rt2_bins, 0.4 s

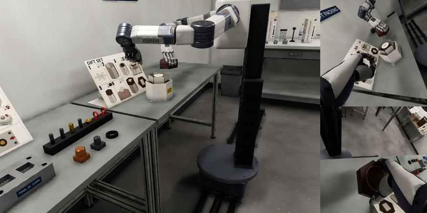R 425 0 1006, 5 -14 -99, -53 84 -15, 96, tips -4 -7 120, 24 120 114, 4 121 115, -13 128 107, -30 122 86. L 503 441 1072, 3 -17 -99, -17 97 -17, 0, tips 33 -78 94, 29 -109 121, 5 -40 64, -10 -38 59, -22 -37 55. Base. Camera 114 1513 1327, 23 -89 -39, -97 -23 -5

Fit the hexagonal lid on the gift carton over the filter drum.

0 140 201 135 126 123 98 0 128 128 128 128 128 128 128 128 128 128 128 128 128 128 128 128 128 128 128 128 128 255 128 128 128 128 128 128 128 128 128 128 128 128 128 128 128 128 128 128
